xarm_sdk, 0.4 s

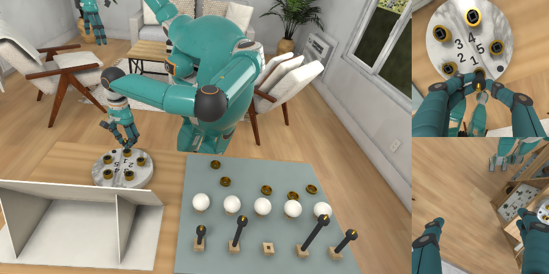R 353 -305 326, 0 0 -100, 0 100 0, 126, tips 0 -75 146, 12 74 147, -12 74 147. L 449 102 89, -1 3 -100, 39 -92 -3, 15, tips 0 16 145, 12 -16 146, -12 -16 146. Base. Camera 697 740 646, -56 -55 -62, -75 65 10
right.set_servo_cartesian([352.7, -304.6, 325.6, 179.9, 0.2, 179.9])
right.set_gripper_position(850)
right.move_thumb(0.0, -74.9, 145.6)
right.move_index(11.5, 73.7, 146.7)
right.move_middle(-11.5, 73.7, 146.7)
left.set_servo_cartesian([449.0, 102.0, 88.8, -178.4, 0.0, 22.9])
left.set_gripper_position(100)
left.move_thumb(0.0, 15.8, 144.7)
left.move_index(11.5, -16.4, 145.7)
left.move_middle(-11.5, -15.9, 145.7)
base.move(0.0, 0.0, 0.0)

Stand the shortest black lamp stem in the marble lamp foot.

right.set_servo_cartesian([352.9, -304.6, 325.4, 179.9, 0.2, 179.9])
right.move_middle(-11.5, 73.6, 146.8)
left.set_servo_cartesian([448.9, 102.0, 91.3, -178.4, 0.0, 22.9])
left.set_gripper_position(127)
left.move_thumb(0.0, 18.3, 144.8)
left.move_index(11.5, -19.1, 145.8)
left.move_middle(-11.5, -18.7, 145.8)
base.move(0.1, 0.1, 0.0)
